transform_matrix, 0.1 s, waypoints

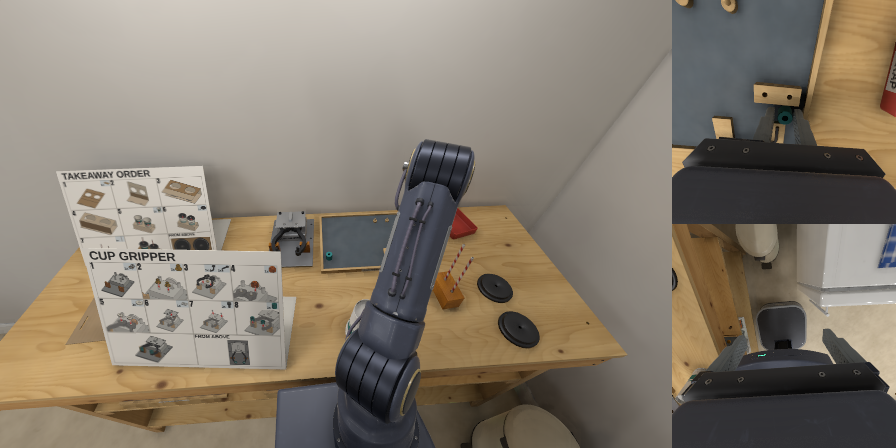R 374 -49 254, 0 0 -100, 0 -100 0, 110. L 306 630 30, 0 0 -100, 100 -3 0, 26. Base. Head 84 45. Camera -19 83 685, 7 70 -71, 99 -11 0
right matrix: 1.000 0.000 -0.002 0.374 0.000 -1.000 -0.001 -0.049 -0.002 0.001 -1.000 0.254; gripper: 0.110
left matrix: 0.029 1.000 -0.003 0.306 1.000 -0.029 0.002 0.630 0.001 -0.003 -1.000 0.030; gripper: 0.026
base: 0.000 0.000 0.000
head: 1.464 0.784

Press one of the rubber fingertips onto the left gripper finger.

right matrix: 1.000 0.000 -0.001 0.374 0.000 -1.000 0.000 -0.050 -0.001 0.000 -1.000 0.254
left matrix: 0.041 0.999 0.001 0.306 0.999 -0.041 -0.001 0.630 -0.001 0.001 -1.000 0.030; gripper: 0.000
head: 1.459 0.785
